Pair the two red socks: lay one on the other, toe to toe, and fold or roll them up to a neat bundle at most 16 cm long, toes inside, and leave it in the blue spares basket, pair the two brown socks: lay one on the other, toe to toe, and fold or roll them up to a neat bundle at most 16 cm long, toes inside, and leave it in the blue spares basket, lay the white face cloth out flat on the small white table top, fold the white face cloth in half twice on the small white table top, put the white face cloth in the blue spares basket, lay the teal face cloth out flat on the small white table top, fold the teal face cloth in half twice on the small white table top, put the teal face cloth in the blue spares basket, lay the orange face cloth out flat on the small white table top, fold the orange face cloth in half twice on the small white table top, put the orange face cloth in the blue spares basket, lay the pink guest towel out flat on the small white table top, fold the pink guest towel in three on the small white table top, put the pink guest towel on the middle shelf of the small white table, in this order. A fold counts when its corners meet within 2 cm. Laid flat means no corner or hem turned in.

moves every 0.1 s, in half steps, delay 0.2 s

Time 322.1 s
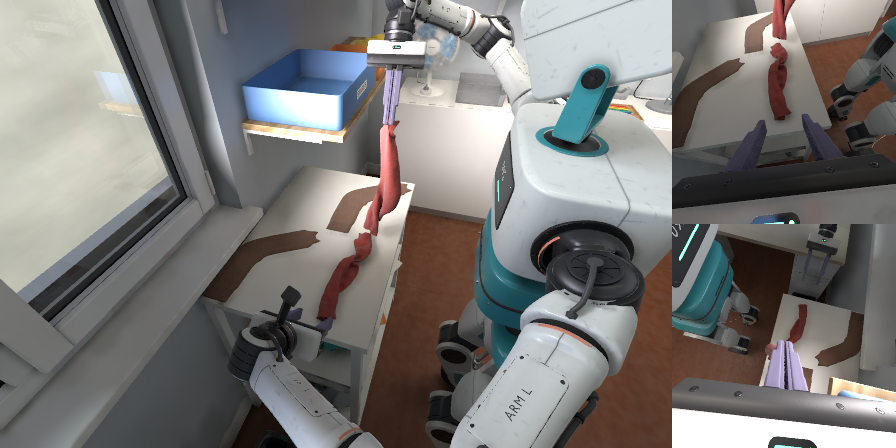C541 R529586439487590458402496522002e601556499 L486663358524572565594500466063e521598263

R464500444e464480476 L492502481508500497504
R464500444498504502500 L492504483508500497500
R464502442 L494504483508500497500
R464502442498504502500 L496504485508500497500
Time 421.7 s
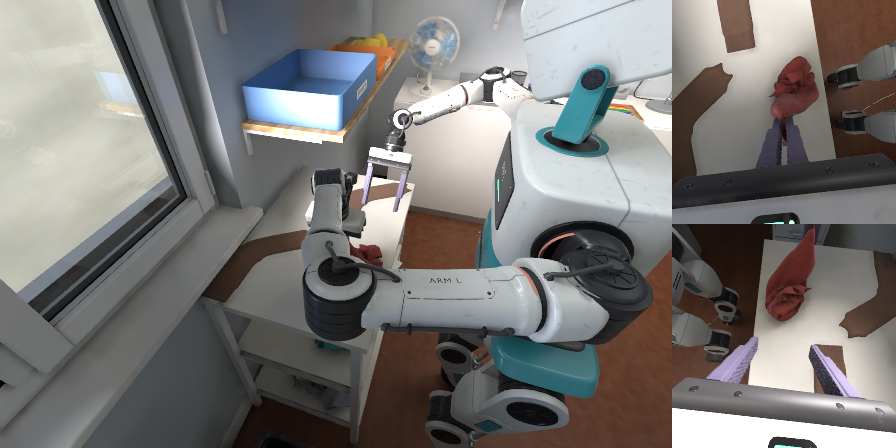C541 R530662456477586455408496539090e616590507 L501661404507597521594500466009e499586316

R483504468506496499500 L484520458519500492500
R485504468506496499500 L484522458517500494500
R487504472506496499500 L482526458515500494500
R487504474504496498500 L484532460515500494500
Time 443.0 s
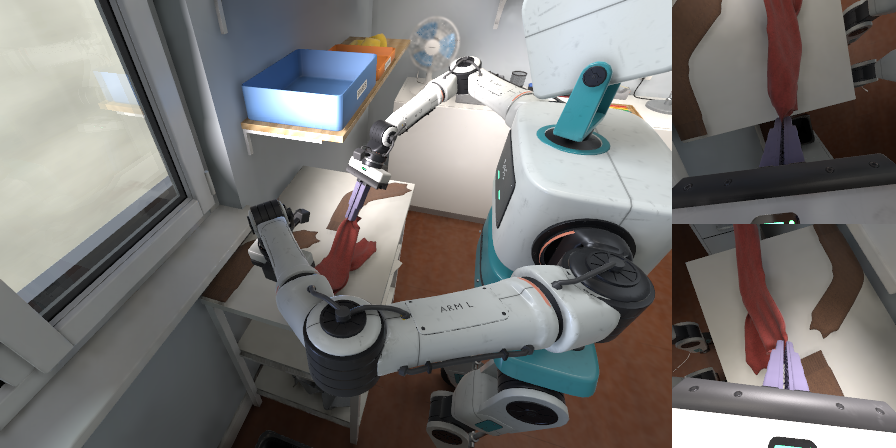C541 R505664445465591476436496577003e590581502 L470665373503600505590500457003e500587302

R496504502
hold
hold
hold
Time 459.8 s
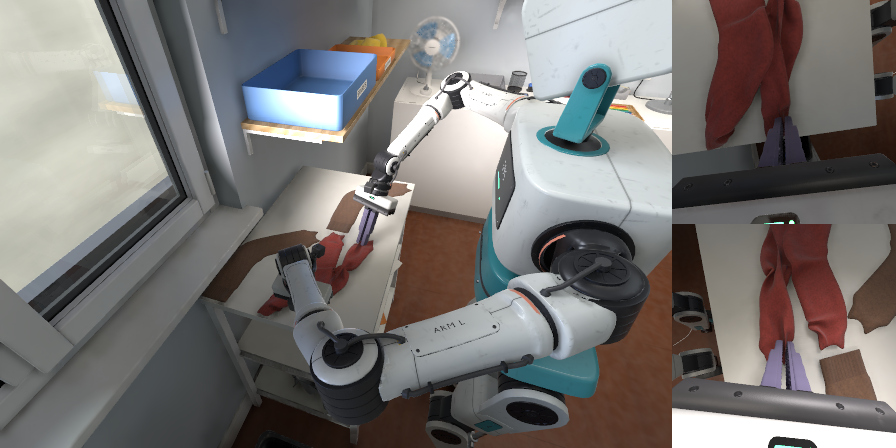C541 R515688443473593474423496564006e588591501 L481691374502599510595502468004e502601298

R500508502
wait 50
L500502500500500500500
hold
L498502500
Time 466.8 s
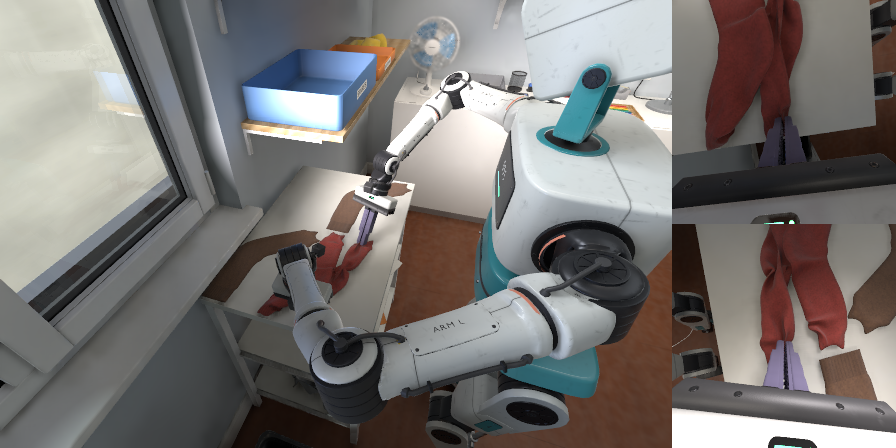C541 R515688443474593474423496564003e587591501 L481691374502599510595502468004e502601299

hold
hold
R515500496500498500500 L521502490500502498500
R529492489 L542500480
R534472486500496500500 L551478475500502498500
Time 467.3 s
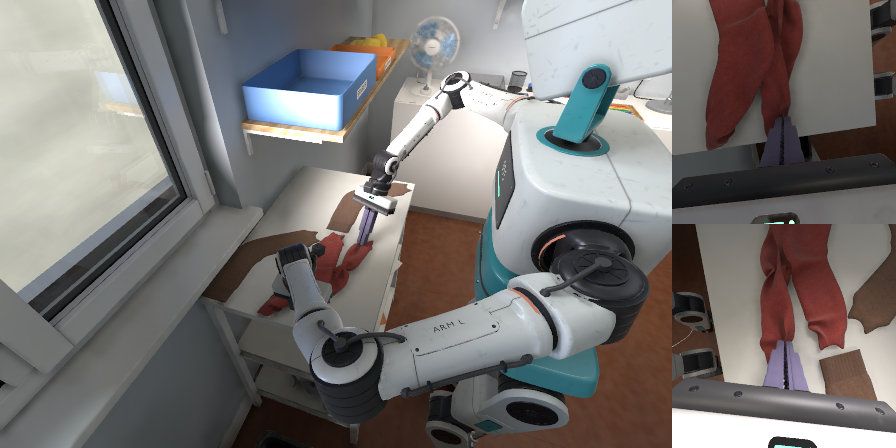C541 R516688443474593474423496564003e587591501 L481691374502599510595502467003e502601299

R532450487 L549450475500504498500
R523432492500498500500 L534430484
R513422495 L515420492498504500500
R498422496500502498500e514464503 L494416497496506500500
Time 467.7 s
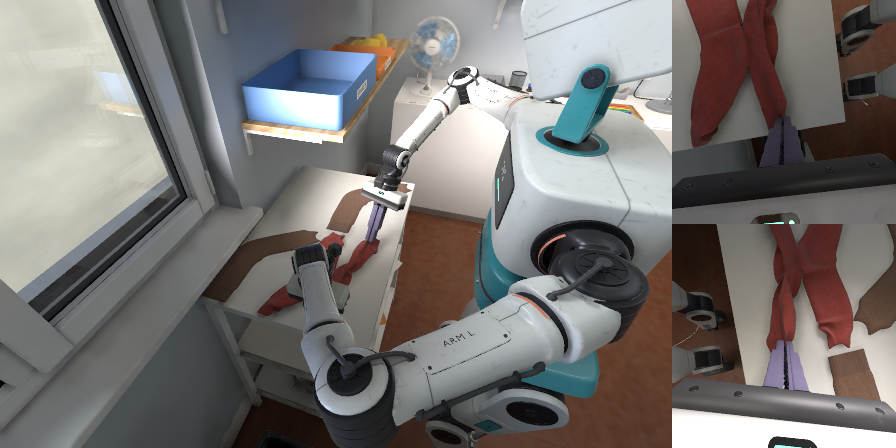C541 R523680440474593473422496562003e593588503 L491683369503599511594501465003e504598290

R490426497500506498500 L480420500496508500500
R488440499500506500500 L475438503496508500500
R492458503498506500500 L479458504496506502500
R496478502 L488478503
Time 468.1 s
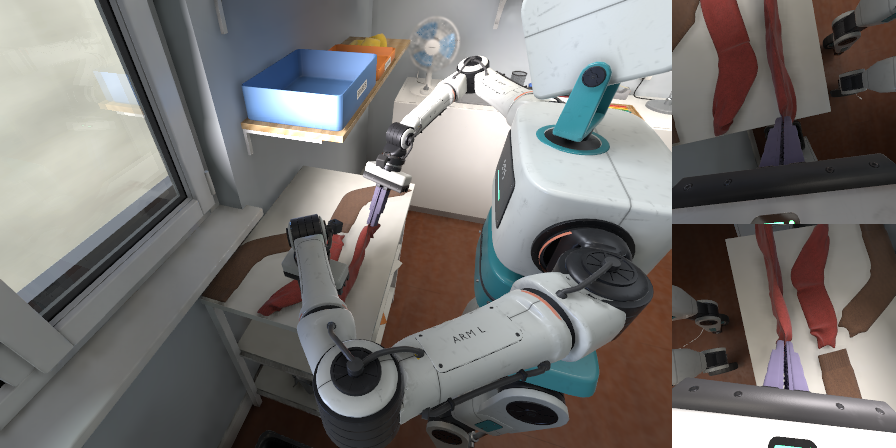C541 R522663439473593474424496564003e597581504 L490666368503600508592501461003e504590288

R498494502500500500500
hold
hold
hold
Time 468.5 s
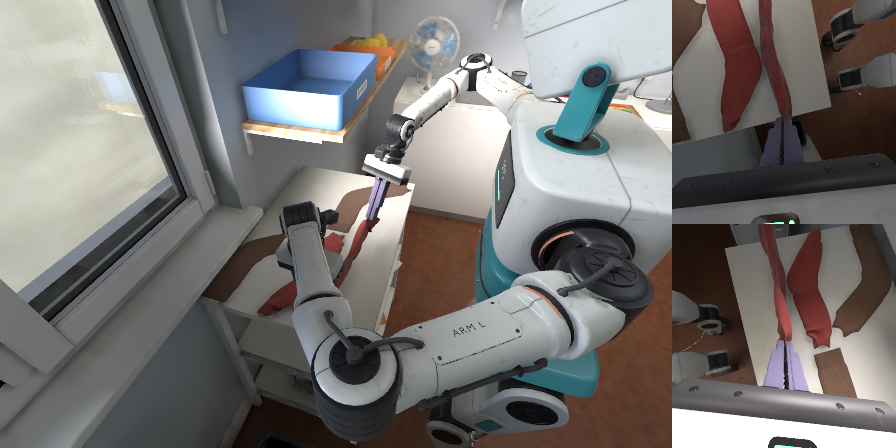C541 R521659440473593474425496566003e598579504 L488662369502600507591501459003e504587290

hold
hold
hold
hold
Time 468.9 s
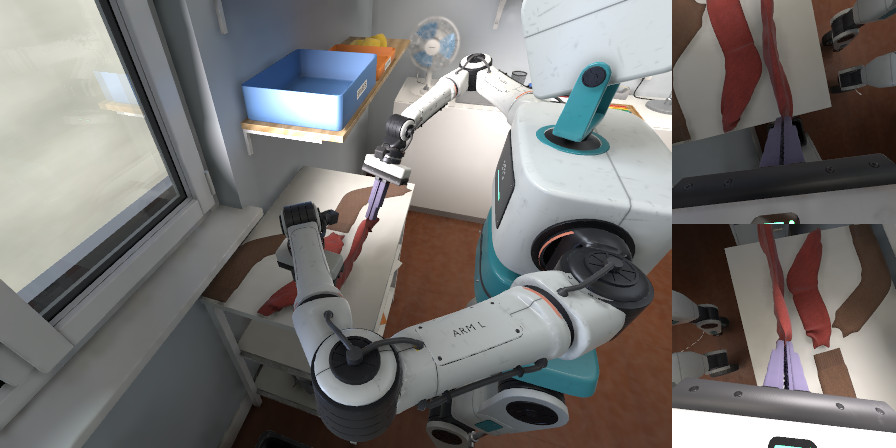C541 R521659440473593474425496566003e598579504 L488662369502600507591501459003e504587290

hold
hold
hold
hold
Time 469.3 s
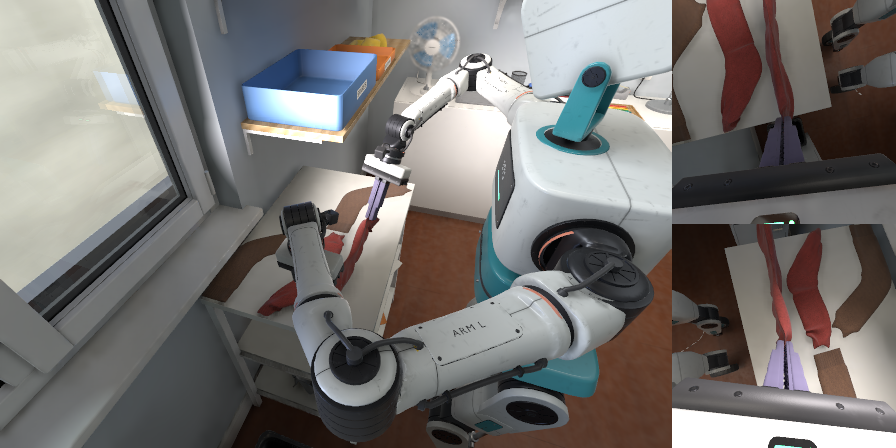C541 R521659440473593474425496566003e598579504 L488662369502600507591501459003e504587290

hold
R492500495500504500500 L482500500498504500500
R483502490498508502500 L462502502498506500500
R473506489498512504500 L447508506498508502500
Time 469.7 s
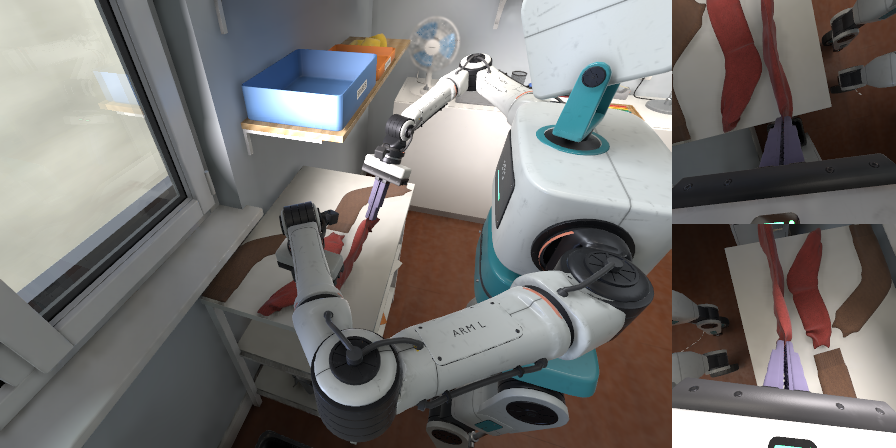C541 R521659440473593474425496566003e598579504 L487662368502600507591501459003e504587290

R469512493496514504500 L441518508496512504500
R468524503496512504500 L445530510496512504500
R469536511498510504500 L452542513496510504500
R466542513498510504500e477512491 L458546518496508504500
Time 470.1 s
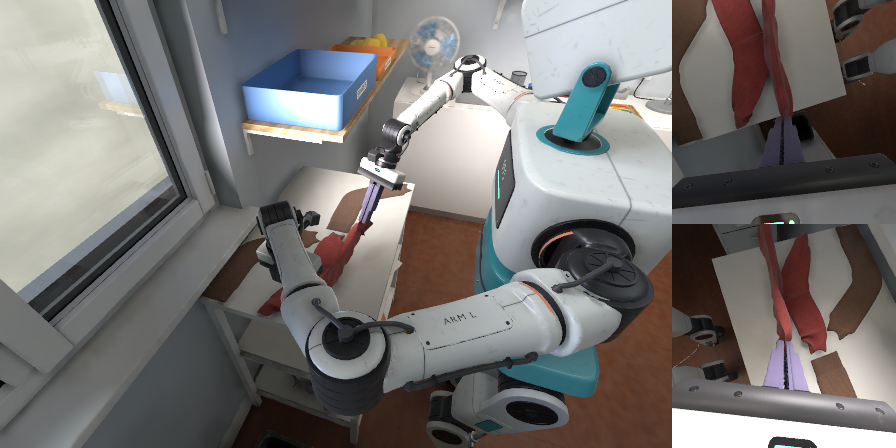C541 R515661438469592475431496572003e594580503 L475665370502600504588500452003e502588296

R464540514498508502500 L457544522496506504500
R458536518500508500500 L451538521497502506500
R451534521502508500500 L448532521497502506500
R451534523500506502500 L450534519
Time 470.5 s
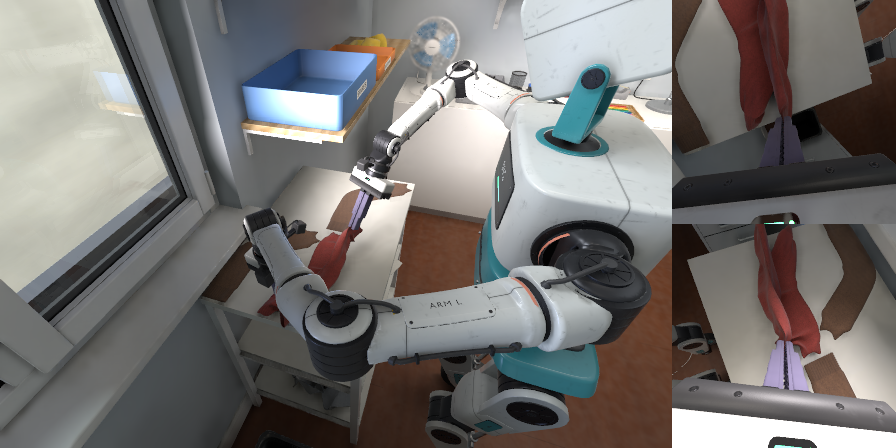C541 R507670441466591475436497577003e589583502 L466674374501600501585500448003e500593307

R455536525500506502500 L451538521498502504500
R457540526 L455544521498504504500
R457542522500504500500 L458548518498506504500
R466538516500504500500 L466542513
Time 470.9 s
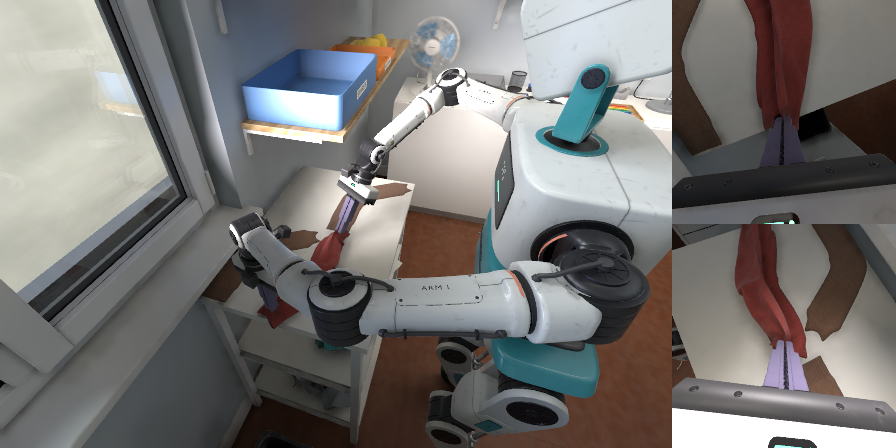C541 R497678446465591477439496580003e583587499 L455682378499600499585500447003e500598320

R479528512502504502500 L475528509500502502500
R489514507 L485512504500502502500
L496504502
hold
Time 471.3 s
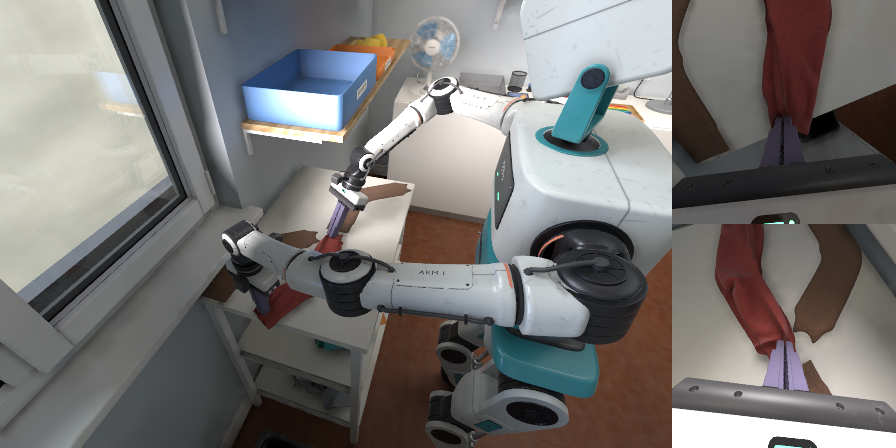C541 R491685450464591478441496581003e577593496 L449690381498600498583500444003e504604335

hold
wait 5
R500502500 L500502500
R500504500500500500514 L500502500500500500514
R500502500500500500513 L500502500500500500512
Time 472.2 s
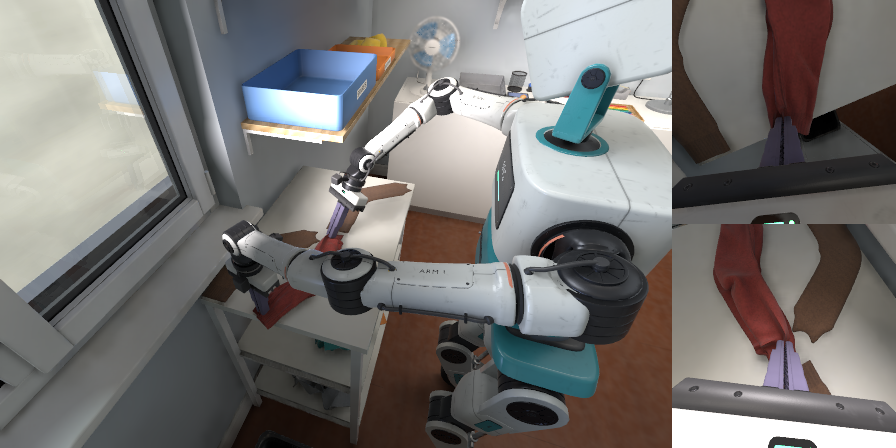C541 R491685450463591479441496581003e577593496 L448690381498600498583501444003e504604336

hold
hold
R500500500500500500515 L500502500500500500515
R500502500
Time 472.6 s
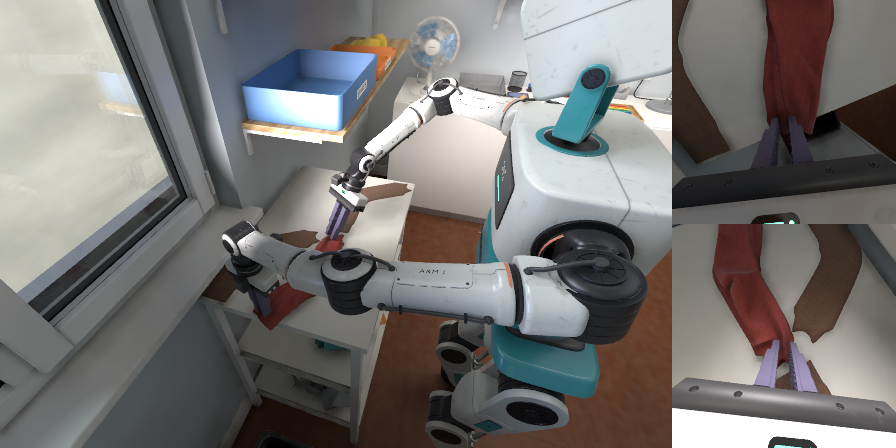C541 R491686450463591479441496581017e577593496 L448690381498600498583501444015e504604336

R500504500 L500502502
R500506500
L500504500
R500504500
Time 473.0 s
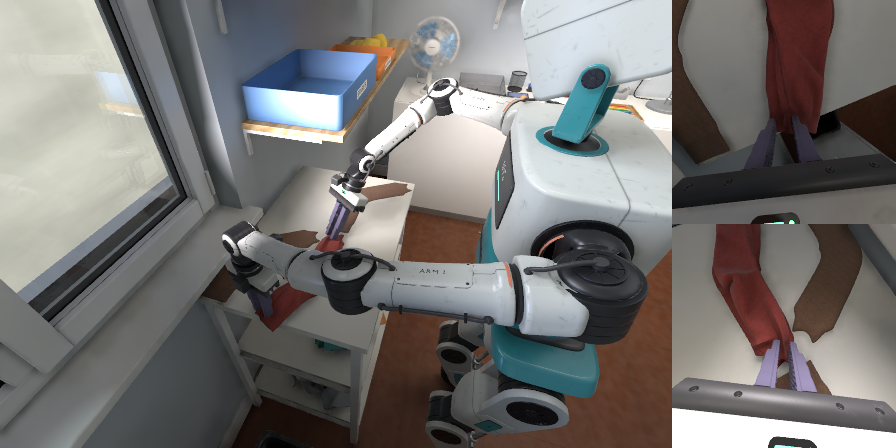C541 R491686450463591479441496581017e577593496 L448690381498600498583501444030e504604337

hold
hold
hold
R502478498498502500505 L502480502502498500505
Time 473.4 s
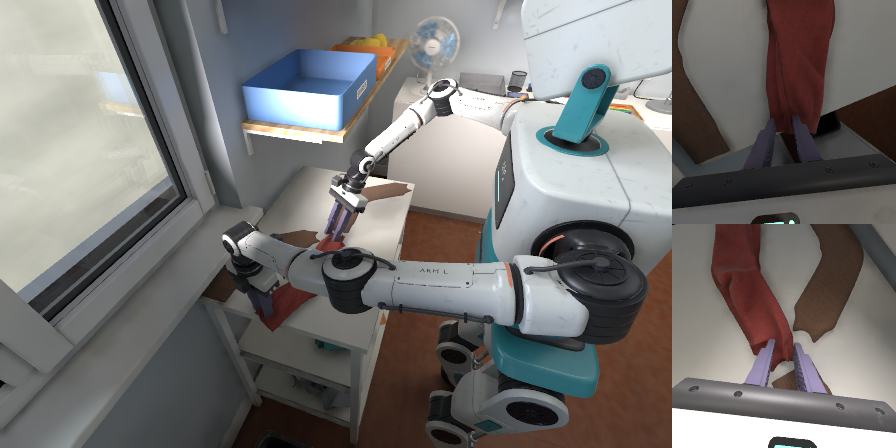C541 R491687450463591479441495581032e577594495 L448691381498600498583501444030e504604337

R506456497496506500509 L506456505504496500509
R509448495498512502500 L511444507506488497500
R511454493500520502506 L515448510511478493514
R511468493500522500500 L513462511511472493500
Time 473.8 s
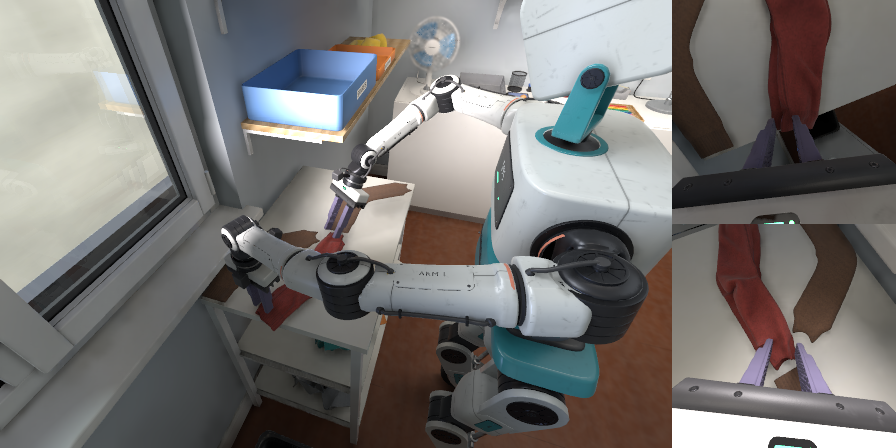C541 R492681450462590478444497583041e579592497 L449685382498600500584502447035e503602333

R508482497498522498503 L509476511511468495504
R508490499498524500500 L509486509511468495500
R506490499500524500504 L505488507508468497504
R506492501500522500500 L504488504508466497500
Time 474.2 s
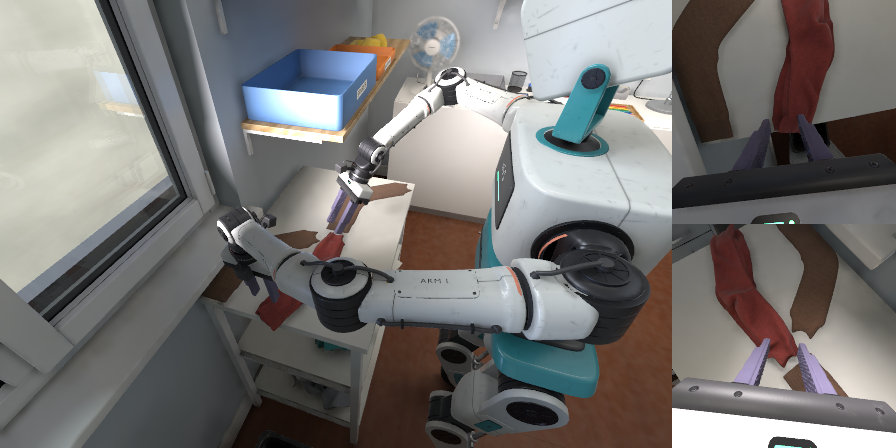C541 R494674449459590485459497591049e581587498 L452677385501600508594501467048e501598326

R504492500500522500500e496492498 L504490500508466499503
R506496501500522500500 L504494498508468499500
R504494498500522500505 L504496500508468499500
R504496498500522498500 L504496500508468499500
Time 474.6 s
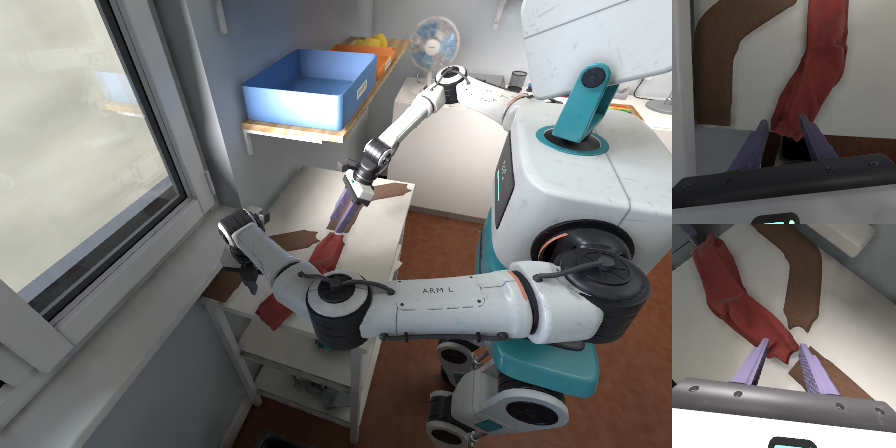C541 R495672449457590492476497597053e582586498 L453675385500599514600501492055e500597318

R504496498500520500500 L506494499508468501505
R504496498500520500500 L506494499508466501500
R504496500500520500504 L504494498508466501500
R504496498500520500500 L504496500508468501500
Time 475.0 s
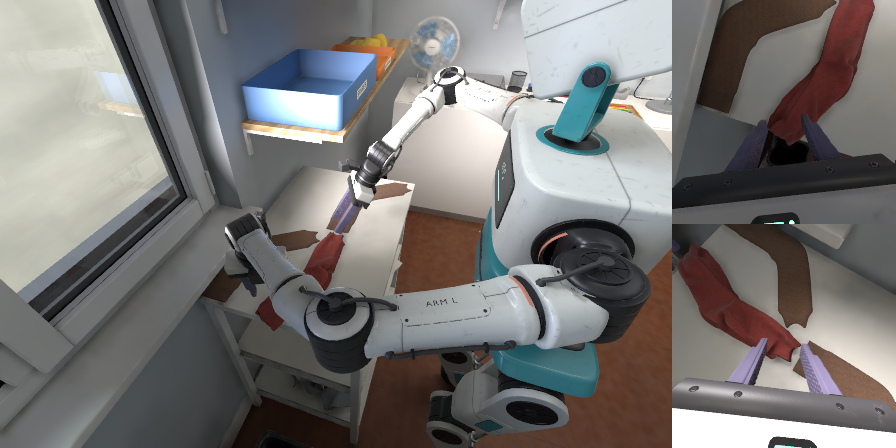C541 R496671449456590499492497600058e581586498 L454674385496598519599501517060e500597311

R504496498500518500500 L504496500506468503503
R502498498500518500500 L504496498506466503500
R504500500500518500500 L506494499506466503500
R504498500500518500500e485498492 L506496499506468503500
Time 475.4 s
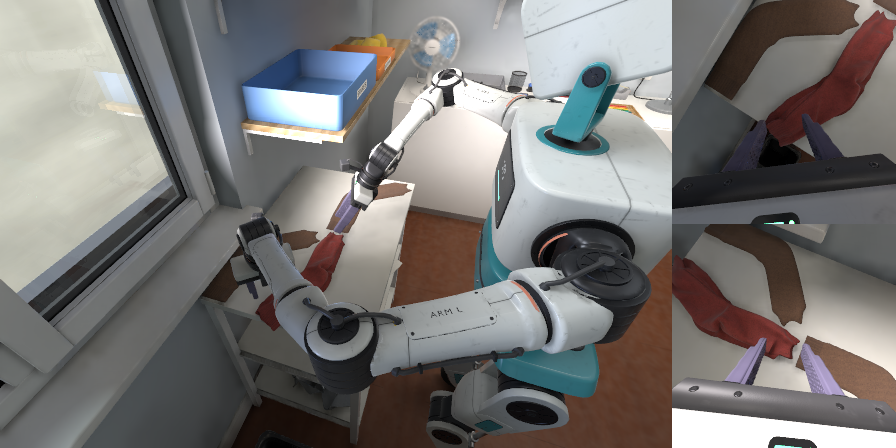C541 R497670449456590505506497600062e579587497 L454672386489597523591501541063e501596305

R504498500500518500505 L506498501506468503500
R502498500500514500500 L504500498504474502500
R500500498500510500500 L502500500502482502504
L502500502502490500500
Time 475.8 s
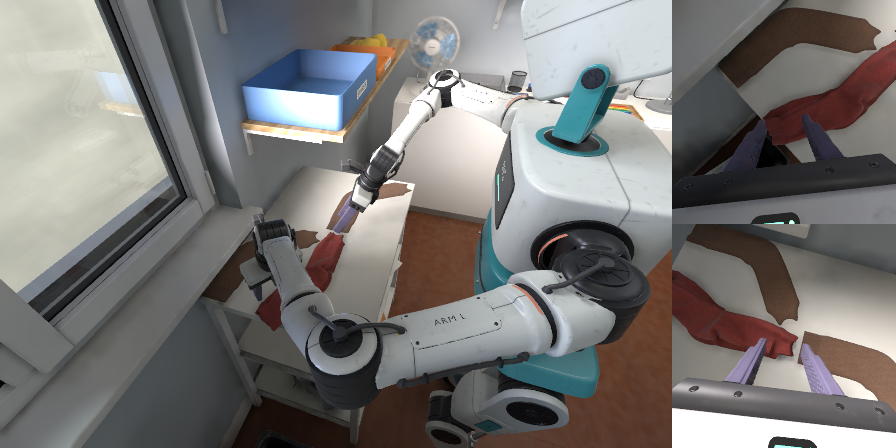C541 R498670449458590511520497598062e576587495 L455672386481595523578501562063e501596300

R500500500
R500500500500500500497
L500500500500500500497
R500500500
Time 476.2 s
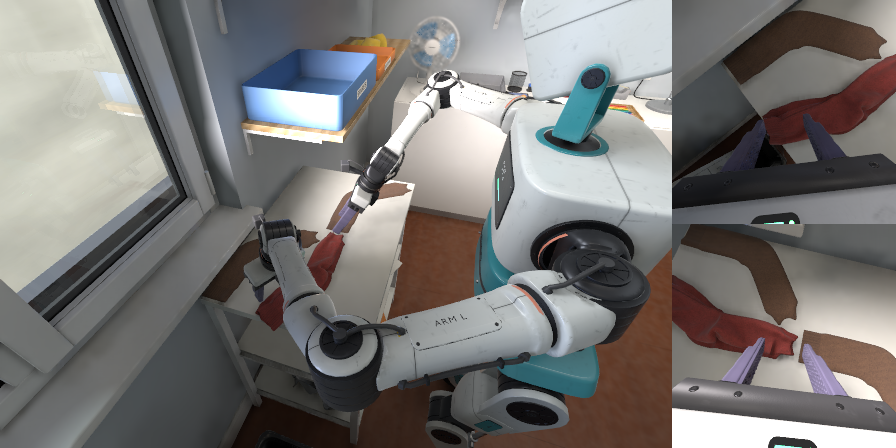C541 R498670449458590513523497597067e575588495 L456672386479595523574500567067e501596300

hold
hold
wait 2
R492514501499504494491
R483532504499508488483
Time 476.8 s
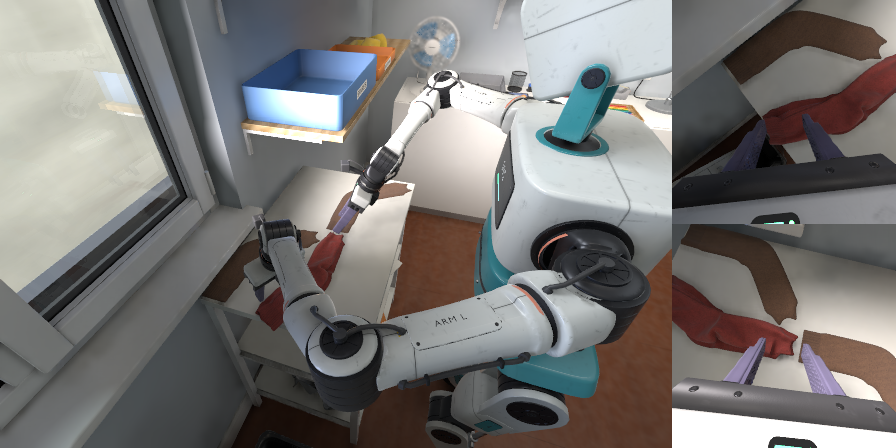C541 R498670449458590513523497597064e575588495 L456672386479595523574500567064e501596300

R478550502497510488500
R476560499497510490500
R484554500497508492500e474522477 L500500500
R492540501
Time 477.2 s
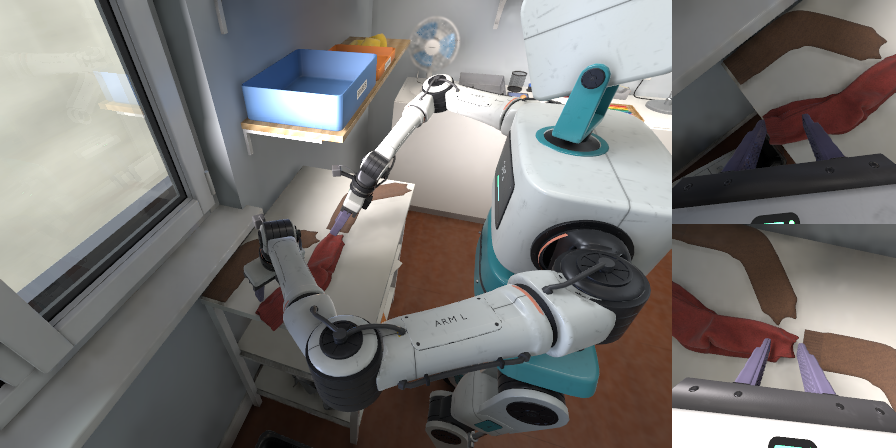C541 R494677449465593513528497596047e570590491 L456672386479595523574500567064e501596300

R498522500
hold
R500500500500500500497
R500500500500500500496
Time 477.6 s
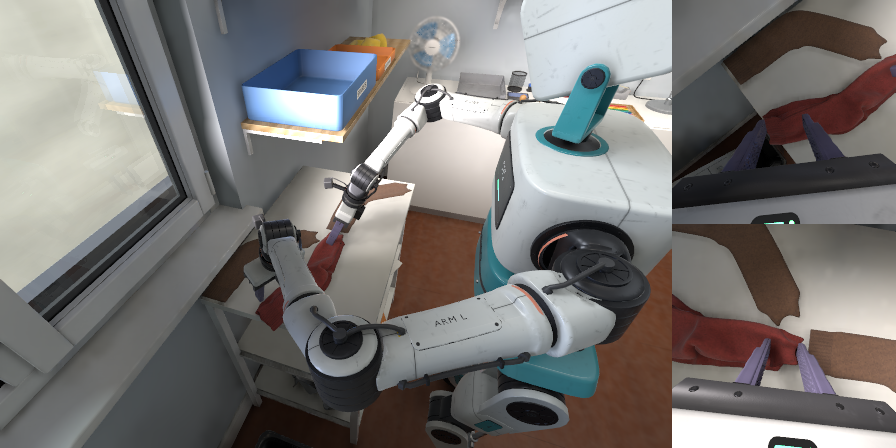C541 R492686449469594513531497595047e567594488 L456672386479595523574500567064e501596300

R500498500500500500509
hold
hold
hold
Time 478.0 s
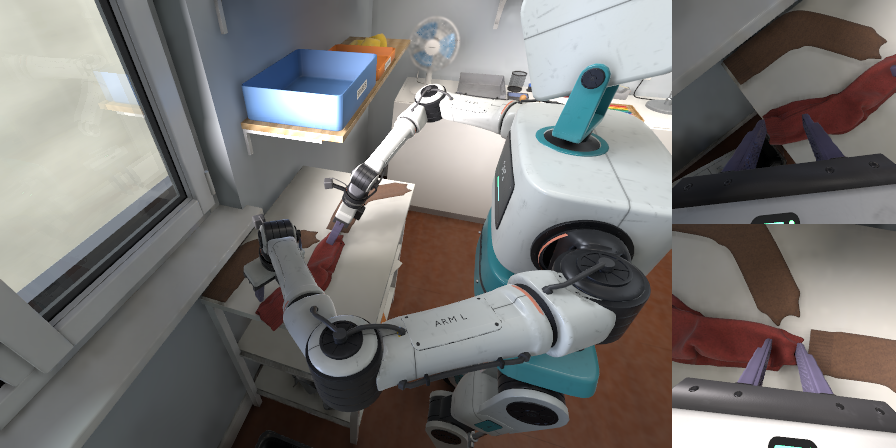C541 R492686449469594513531497595043e567594488 L456672386479595523574500567064e501596300

hold
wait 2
R498504496
R497508490
R497508492
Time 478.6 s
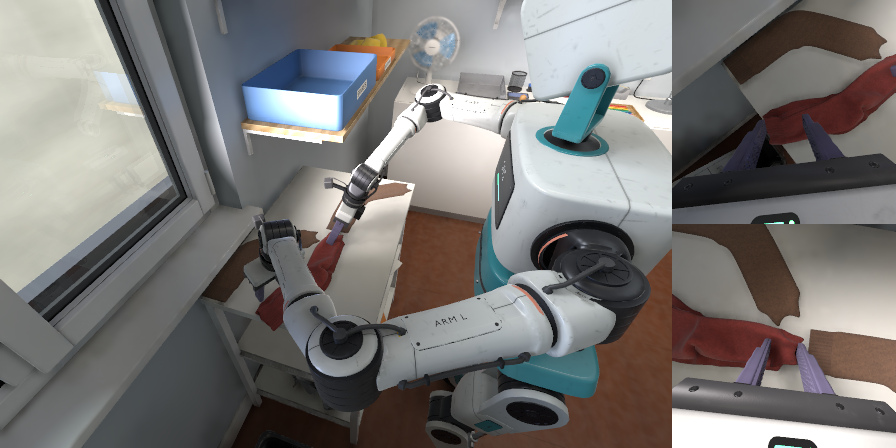C541 R492686449469594513531497595046e567594488 L456672386479595523574500567064e501596300

R498508498
R500508500
R500508500
R500508500
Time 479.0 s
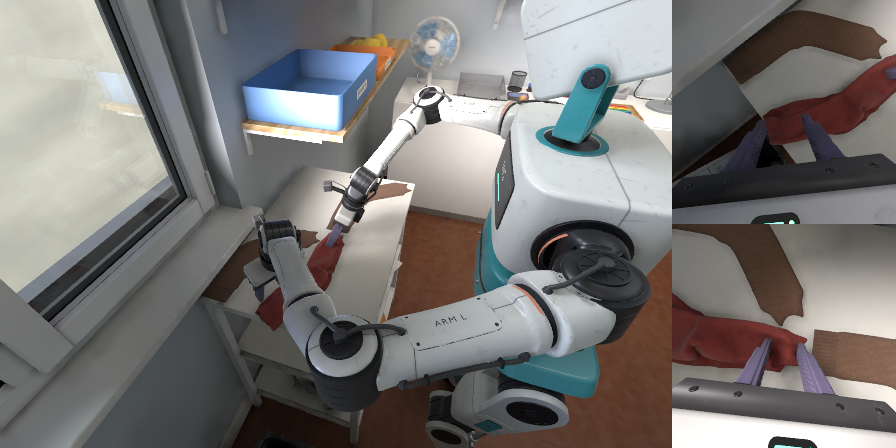C541 R491687448469594513531497595046e565595487 L456672386479595523574500567064e501596300

R500508500500500500490
R500508500500500500490
R502508500500500500490
R502508502502500498490
hold
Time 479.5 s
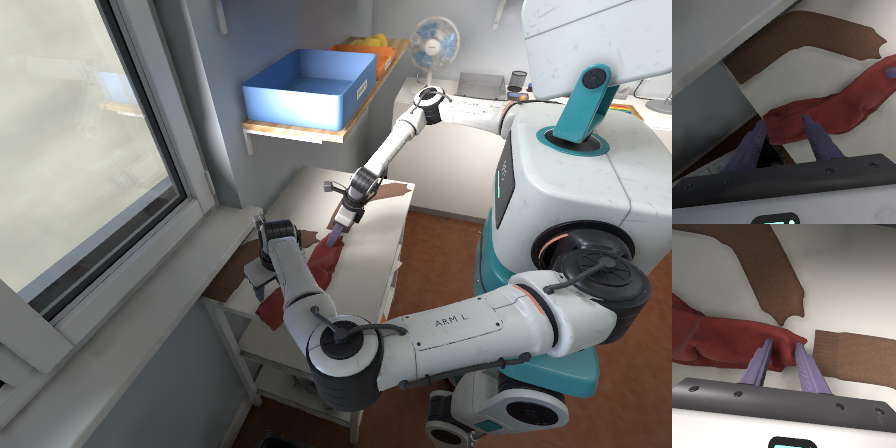C541 R491688448468594513531498595035e566596487 L456672386479595523574500567064e501596300

hold
R502510502
hold
R504508504500500498490
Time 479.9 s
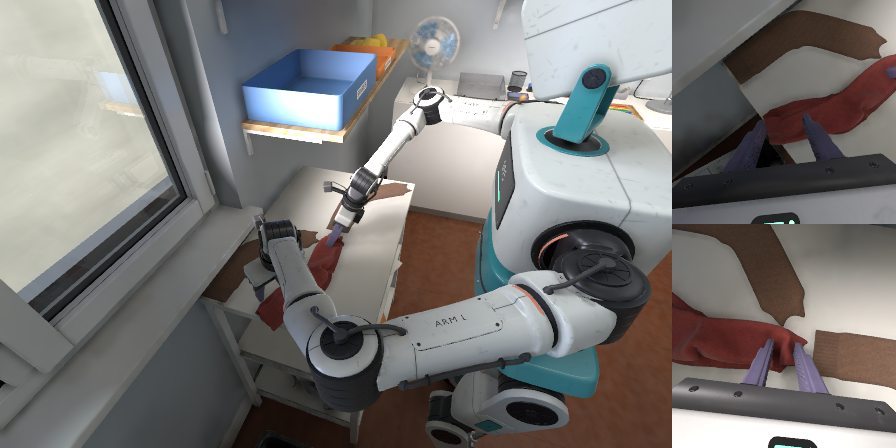C541 R491688447468594513531497595030e565596486 L456672386479595523574500567064e501596300

R504510504500500498490
R504510504502500498494
hold
R504508502502502498492
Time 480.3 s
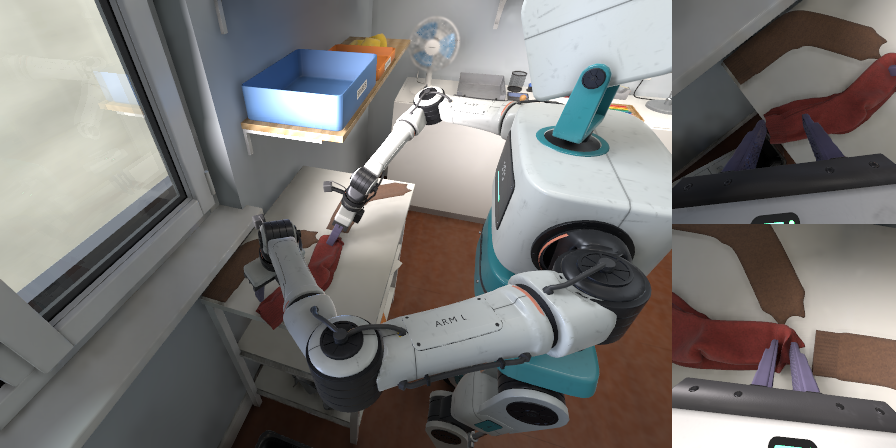C541 R491688448468594513531498595016e566596487 L456672386479595523574500567064e501596300

R504508502500502498492
R504510502
hold
hold
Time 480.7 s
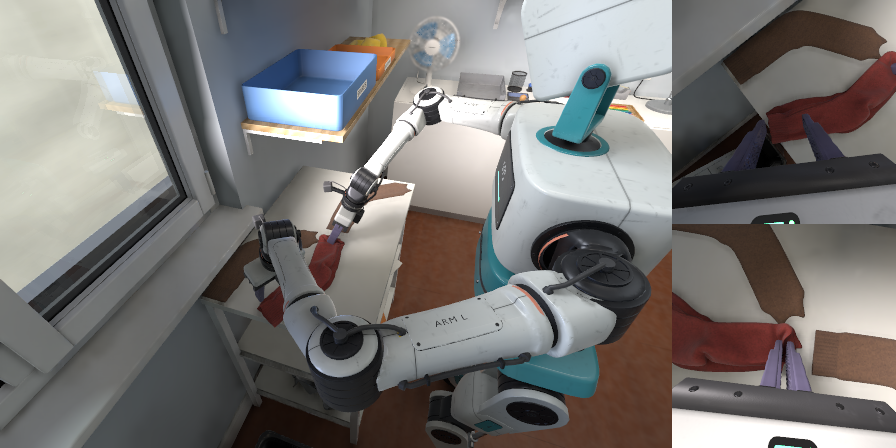C541 R491687448468594513531498595008e565596486 L456672386479595523574500567064e501596300

hold
hold
hold
hold
hold
hold
R504508502
hold
hold
R504510502
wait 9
R504508502
hold
R502510502
hold
hold
hold
hold
R504508502
hold
hold
R504510502
hold
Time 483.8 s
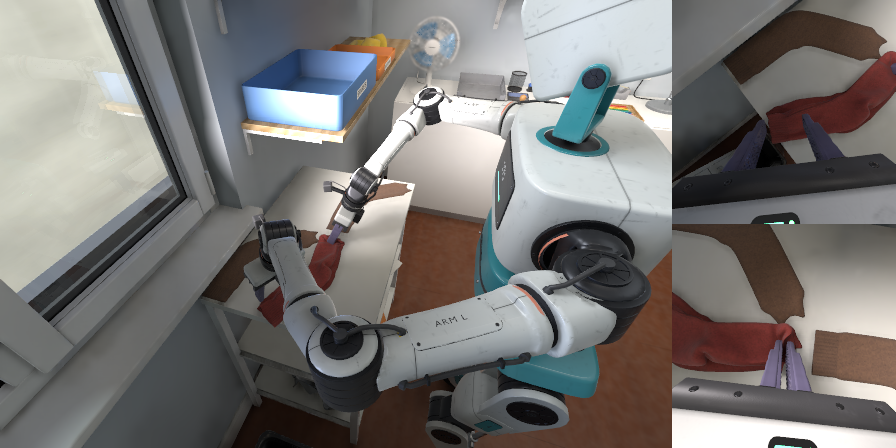C541 R491687448468594513531497595007e565596486 L456672386479595523574500567064e501596300

hold
hold
hold
hold
hold
R504508502
hold
hold
R504510502
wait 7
R500500500500500500500
hold
hold
hold
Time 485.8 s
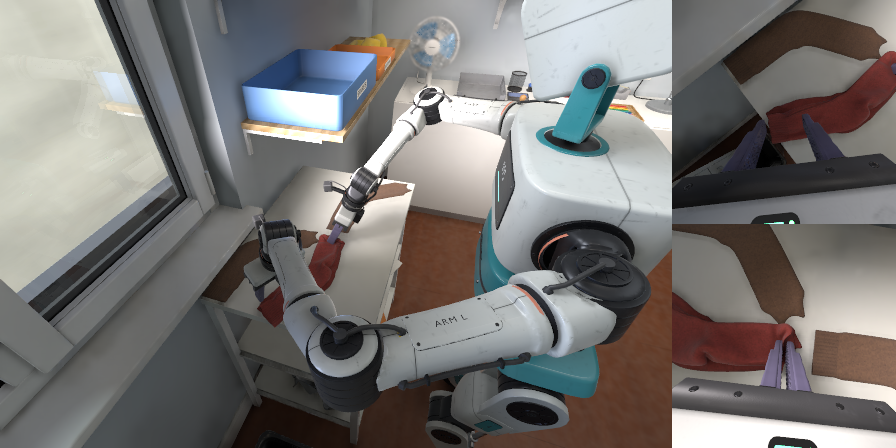C541 R491687448468594513531498595007e566596487 L456672386479595523574500567064e501596300

R500500500
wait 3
R500500500500500500505
hold
R500502500500500500495
hold
hold
R500500500500500500495
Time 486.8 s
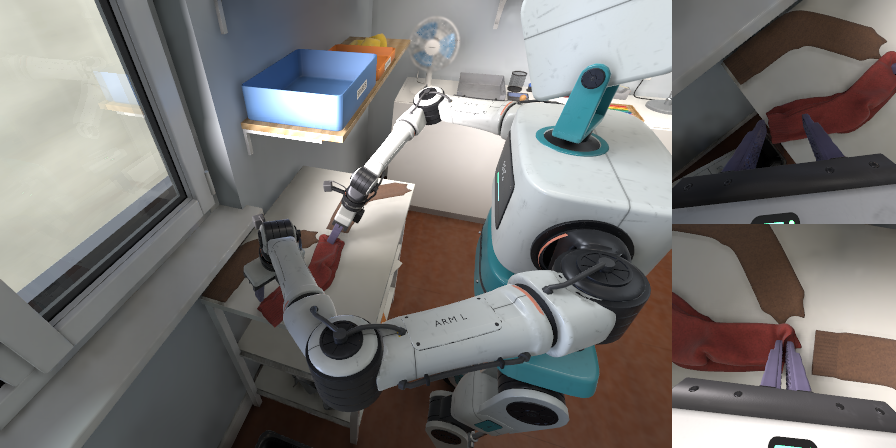C541 R491687447468594513531498595008e566596487 L456672386479595523574500567064e501596300

hold
hold
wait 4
R500492496504500498500 L497500494500500500503
R499480492508498497500 L495500487500500500497
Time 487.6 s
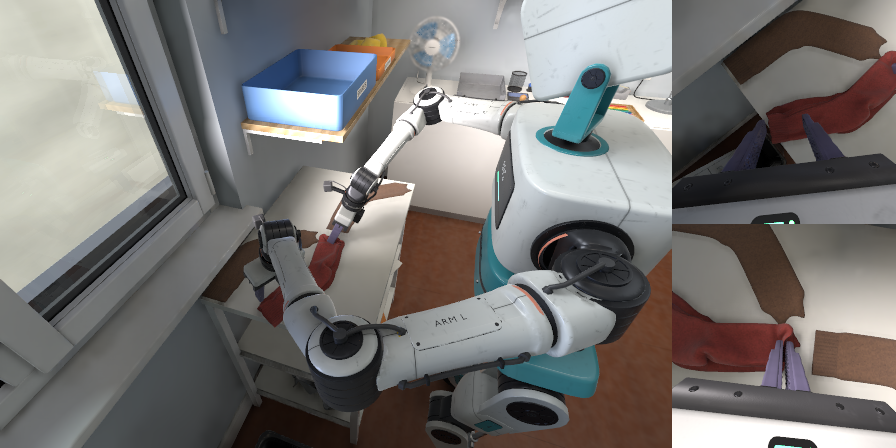C541 R491687447468594513531498595006e566596487 L456672386479595523574500567064e501596300

R498464484508498497500 L494500483
R497452475510500499500 L492502481502500502494
R493450469514500500500 L490500479
R490460463516500498500 L491500473502500502500
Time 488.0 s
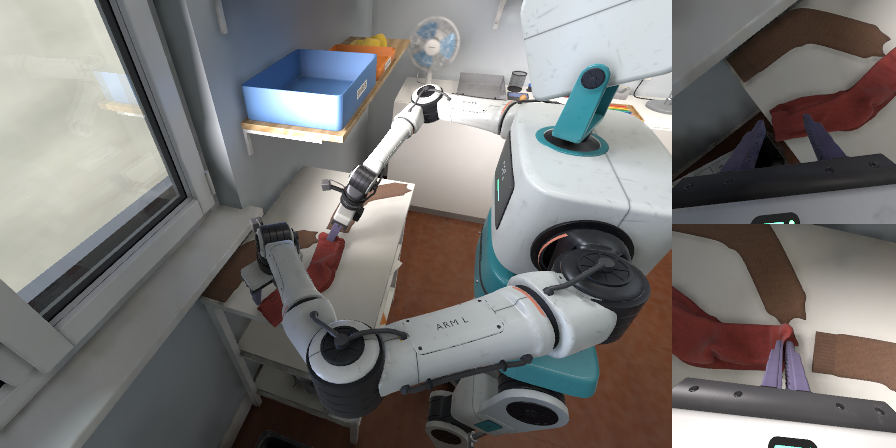C541 R491681445469594518531492595006e563594485 L454672383479595523574500567062e502596298

R486470460519500496500 L489500473502498502500
R485482456521500494500 L489504473502496502495
R481494450523500494500 L489504473
R479506448523500494500 L489502473502498500500
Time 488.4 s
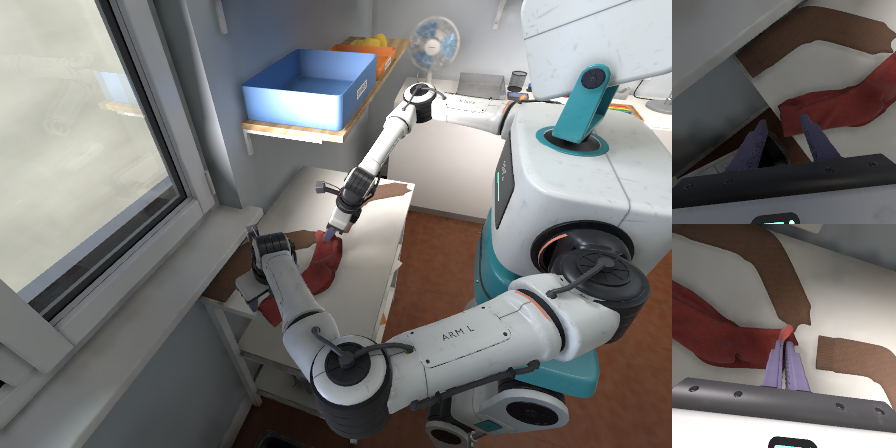C541 R488673436471591529530479593005e555589476 L452672377477594524573501568054e503596293

R479518450521500494500 L487502474502498502500
R481528454519500496500 L487502474502498502497
R486538460517500496500 L490504479502498502500
R489544469515498496500 L494504483
